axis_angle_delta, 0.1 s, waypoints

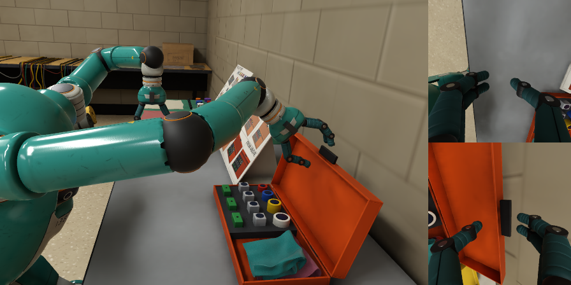R 761 -44 230, 78 -1 -62, 62 0 78, 60, tips 0 -39 145, 12 38 146, -12 38 146. L 345 309 175, -1 0 -100, 100 -1 -1, 36, tips 0 27 146, 12 -26 147, -12 -26 147. Base. Camera 377 -771 518, 16 93 -34, 99 -15 5

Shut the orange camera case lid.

right position: 0.8 0.1 0.0; rotation: 0.66 -0.27 0.70 0.1; gripper: 5.9; thumb: 0.0 0.0 0.0; index: 0.0 0.1 0.0; middle: 0.0 0.0 0.0
left position: 0.0 0.0 0.0; rotation: -0.09 1.00 0.00 0.6; thumb: 0.0 0.0 0.0; index: 0.0 0.0 0.0; middle: 0.0 0.0 0.0
base: 0.0 0.0 0.0
